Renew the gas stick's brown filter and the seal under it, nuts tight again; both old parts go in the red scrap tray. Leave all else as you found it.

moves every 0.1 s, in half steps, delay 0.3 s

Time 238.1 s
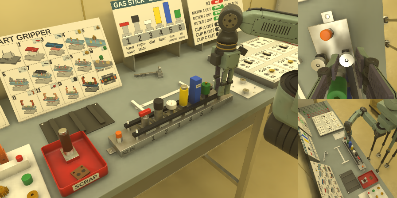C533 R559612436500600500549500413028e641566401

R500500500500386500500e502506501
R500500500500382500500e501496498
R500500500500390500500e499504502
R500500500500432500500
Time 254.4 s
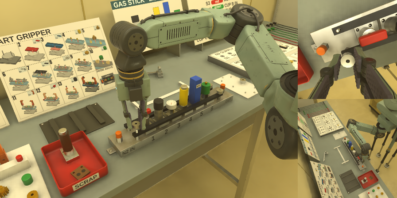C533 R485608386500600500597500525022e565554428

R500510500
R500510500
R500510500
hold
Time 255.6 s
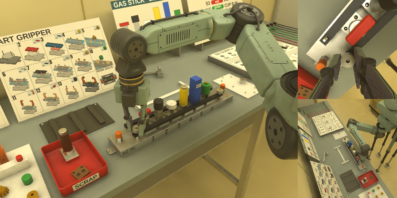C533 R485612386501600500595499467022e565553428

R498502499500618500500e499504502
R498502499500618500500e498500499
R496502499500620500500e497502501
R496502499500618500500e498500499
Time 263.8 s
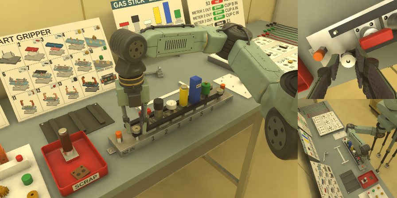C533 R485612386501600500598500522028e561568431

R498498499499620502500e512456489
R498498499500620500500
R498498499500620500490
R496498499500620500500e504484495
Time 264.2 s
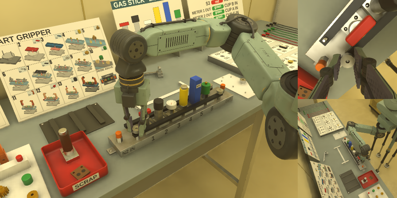C533 R486612386501600500598499479023e564560430

R496498499500620500500
R496498499501620503500e500500500
R496498499501618503500
R496498501499618502500e499506502
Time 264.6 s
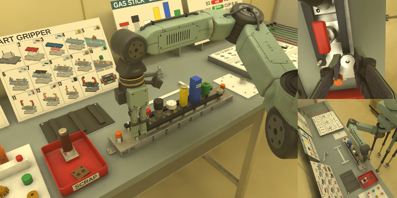C533 R486612386501600500534499406022e565554428

R496498501500620500500
R496498501500618500500e497506501
R496498501502618501500
R496498501502620501500e497508503
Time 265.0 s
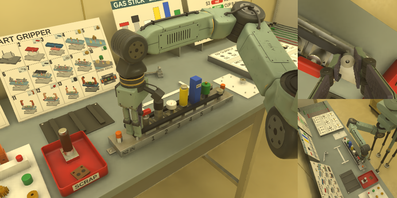C533 R486612386500600500448500415022e566553428

R496498501502620501500
R496498501502620501500e501486496
R497498501502612501500e501494498
R497498501502572501500
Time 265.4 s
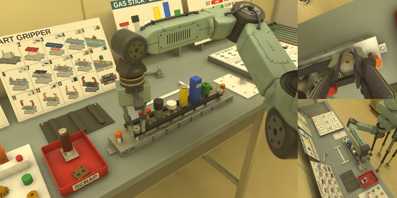C533 R486612386500600499401500487022e565554428

R497498501500522500510
R497498501500460500506
R497498501501410503500
R500500500499388502500e492542512
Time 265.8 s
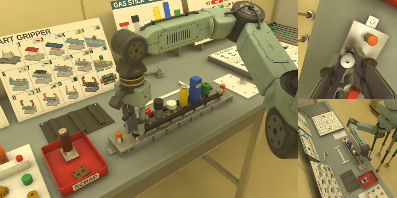C533 R486612386500600500418500558022e566552428

R500500500500382500500
R500500500502382501500
R500502500502384501500e489538507
R500500500501384498500e487522502
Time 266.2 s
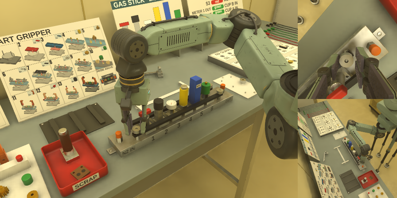C533 R485612386500600499400500506028e564559430

R500500500501382498500e496498499
R500500500500384500500e498500499
R500500500500382500500e500498500
R500500500500382500500e500498500
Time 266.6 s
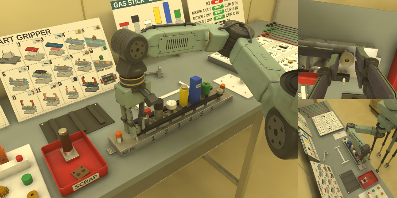C533 R485612386500600500433500426028e562566431

R500500500500384500500e500500500
R500500500500382500500e501492498
R500500500500382500500
R500500500500384500500e500500500
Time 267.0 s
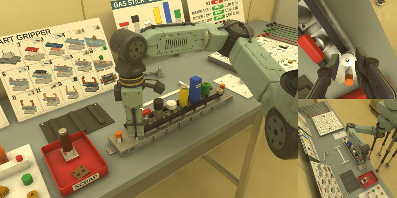C533 R485612386500600500515500401028e562566431

R500502500500382500500e503492499
R500500500500384500500e497506501
R500500500500388500500e502498501
R500500500500430500500e505486498
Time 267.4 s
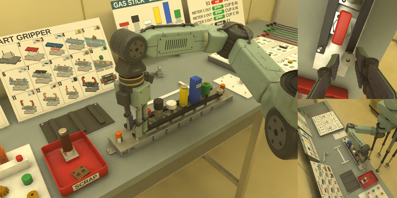C533 R485612386500600500587500450028e562566431

R500498500500470500500
hold
R500500500
hold
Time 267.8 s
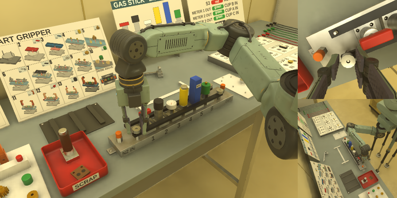C533 R485612386500600500598500522028e562565431

hold
R500500500500550500487
R500500500500600500500e508468494
R500500500500616500500e512456491
R497500501500618500500
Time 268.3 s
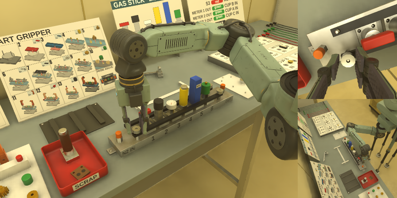C533 R485612386500600500597500525028e562565431

R497500501500618500500e511456487
R497500501502618501500
R497500501502618501490e501488496
R497500501500618500500e500500500
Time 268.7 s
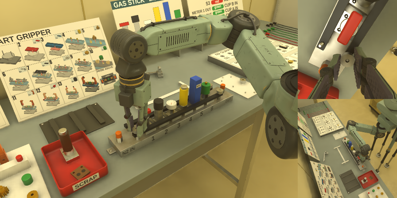C533 R486612386501600500585499447023e564558429

R497500501500618500500e499504502
R498500499502616501500e500500500
R498500499502616501500e499504502
R498498499500616500500
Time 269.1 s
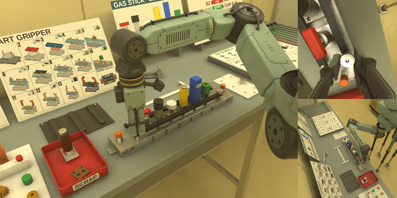C533 R485612386501600500511500401022e565553428

R498498499500618500500e500500500
R498498499502618501500e499504502
R498498499502616501500e497502501
R498498499500616500500e501494498
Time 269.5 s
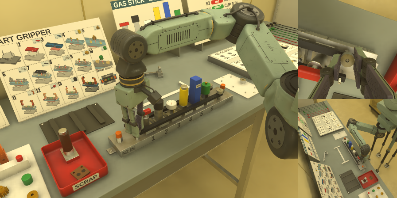C533 R486612386500600500430500429022e565552428

R498498499500618500500e500500500
R498498499500610500500
R496498499500572500500
R496498499500518500510
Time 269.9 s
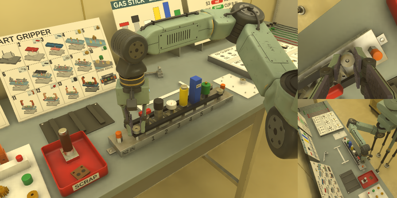C533 R486612386500600500401500510022e566553428

R496498499500458500506
R498500499499408502500
R500502500500386500500e493544514
R500500500500384500500
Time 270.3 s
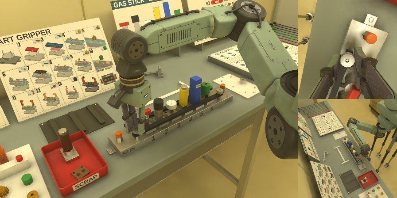C533 R486612386500600500419500559024e566551427

R500500500500382500500e488538509
R500500500500382500500
R500500500502384501500e486532504
R500500500502382501500e498502499
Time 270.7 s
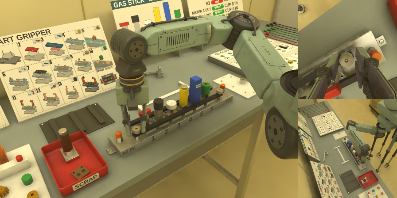C533 R485612386500600499401500484028e564560430

R500500500500384500500e501494498
R500500500500382500500e497506501
R500500500500384500500e498498499
R500500500500382500500e496502499
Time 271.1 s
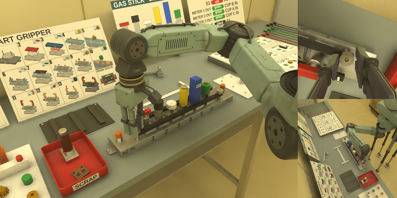C533 R485612386500600500450500413028e562566431

R500500500500384500500e500500500
R500500500500384500500e500498500
R502500501500382500500e502498501
R500500500500384500500e499492497
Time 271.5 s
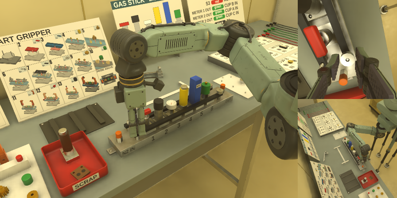C533 R485612386500600500537500407028e562566431

R500500500502384501500
R500500500500398500487e503492499
R500502500500480500500e511462493
R500500500500572500500
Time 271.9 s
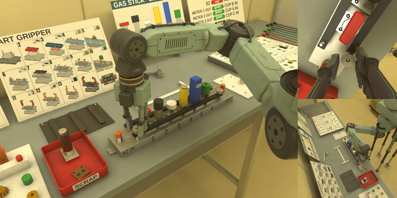C533 R485612386500600500595499470028e562565431

R498498499500610500500e512460491
R497498501500618500500
R500498500502616501500e511454487
R500498500501618503500e506480494
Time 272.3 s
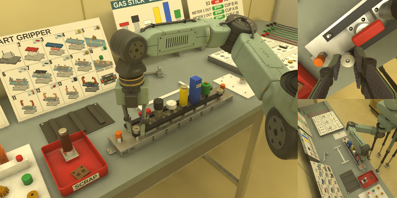C533 R485612386501600500599500486023e563561430

R498498499500618500490
R498498499500618500500e499504502
R498498499499618502500
R498498499499620502500e501506503
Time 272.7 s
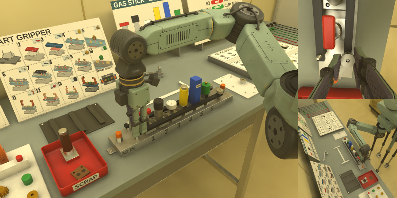C533 R485612386500600500551500414022e565554428

R498498499500618500500
R498498499500618500500e497504501
R496498499502616501500
R496498499502616501500e497504501
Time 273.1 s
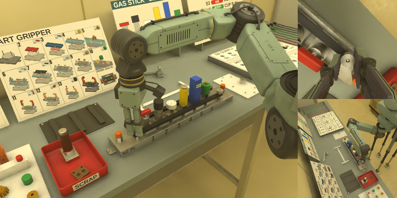C533 R486612386500600500465500406022e565553428

R496498499502618501500
R496498499500616500500e497504501
R496498499499618502500
R496498501499610502500
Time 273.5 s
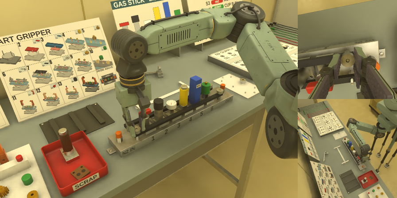C533 R486612386500600500405500469022e565553428

R496498501500570500500
hold
hold
R496498501501500503500
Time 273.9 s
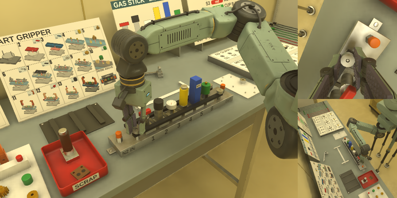C533 R486612386500600500415500553022e566551427

hold
hold
R500500500500500500500
hold
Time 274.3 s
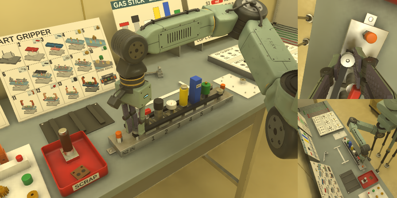C533 R486612386500600500421500561022e566550427

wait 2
R497500501499452502510
R496498501499406502506
R496498501500392500500e489538513
R498500499500390500500
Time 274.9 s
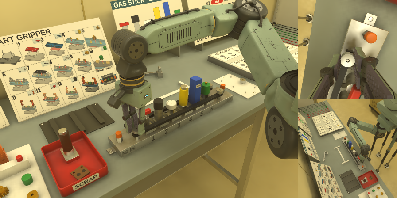C533 R486612386500600500418500558022e566550427

R500500500500388500500
R500500500502388501500e491534507
R500500500502392501500
R501500498500390500500
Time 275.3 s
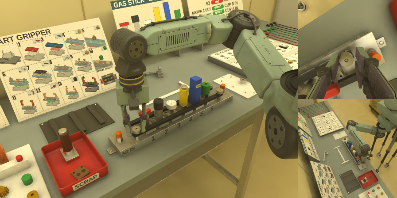C533 R485612386500600499402500479028e564558430

R500502500500390500500e496510501
R500502500500392500500e501490498
R502498501500390500500
R500500500500392500500e502498501
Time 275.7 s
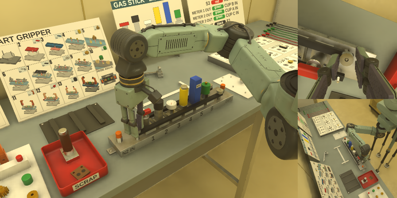C533 R485612386500600499450499414028e562567431

R500502500500392500500e503492499
R500498500502390501500e498500499
R500500500500390500500e499492497
R500502500501392498500
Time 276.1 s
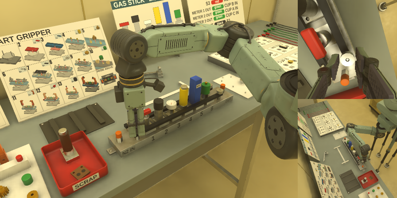C533 R485612386500600500530500405028e562567431

R500500500500392500500e500500500
R500500500500394500500e504490499
R500500500500406500500
R500500500500430500487e500502500
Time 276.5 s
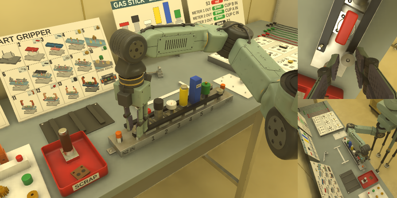C533 R485612386500600500591500459028e562567431

R500500500500500500500e508476496
R500498500500572500500e509462493
R498498499500604500500
R500498500500610500500e510462491
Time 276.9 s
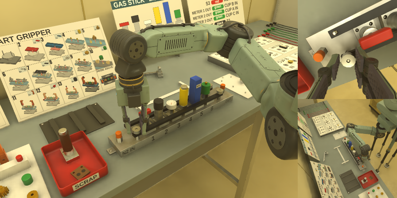C533 R485612386500600500599500515025e562567431

R498498499500610500500
R498498499502608501490e508458488
R498498499502610501500e506476494
R498498499499612502500e503492497
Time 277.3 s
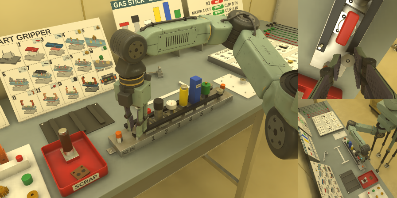C533 R485612386501600500582499443022e564559430

R498498499499608502500e502502501
R498498499499608502500e500502500
R496498499500608500500e501494498
R496498499502608501500e498498499
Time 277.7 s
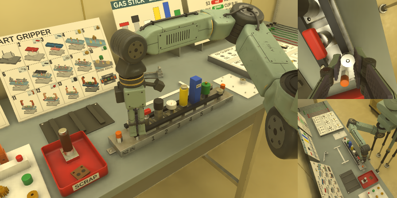C533 R486612386501600500512500401022e565553428

R496498499502608501500e500498500
R496498499501608503500e499506502
R496498499502612501500
R496498499500610500500e497502501
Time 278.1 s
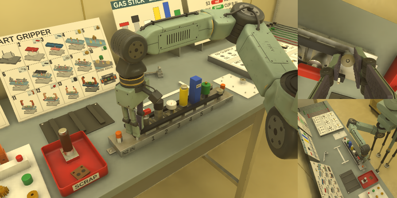C533 R486612386501600500435500424022e565553428

R496498501499610502500
R496498501499604502500
R496498501502578501500e499494497
R500500500500470500500e499510504
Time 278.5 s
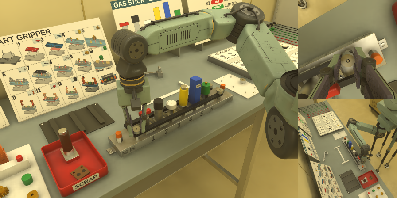C533 R486612386500600500400500496022e565553428

hold
hold
hold
hold
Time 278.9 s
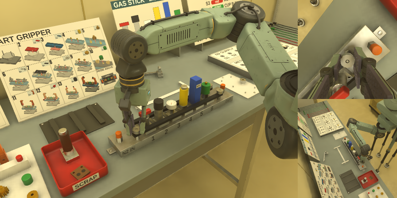C533 R486612386500600499401500514022e566552428

R502500501500538500500e499512504
R502500501500570500500e499508502
R502500501500552500500
hold
R502500501501506498500
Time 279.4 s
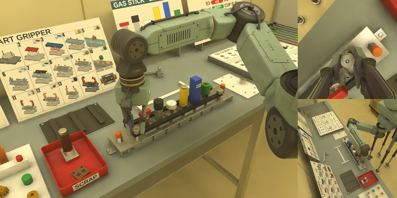C533 R486612386500600499401500517022e566553428

hold
R502500501500502500510
R502500501500502500506
hold
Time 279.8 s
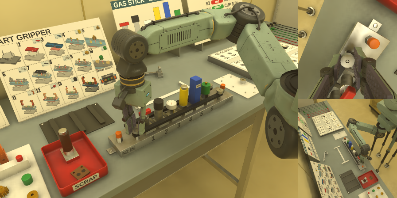C533 R485612386500600499410500545022e566553428

hold
R500496500
R500474500
R501450503503500499500
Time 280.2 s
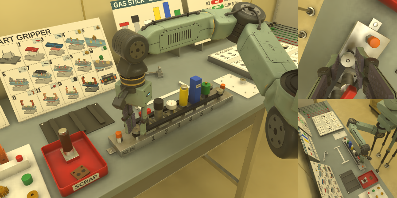C533 R486612386500600499411500545028e566553428

R509430510503496499500
R523424519500492500503
R552438544500482500500
R579456566500472500500
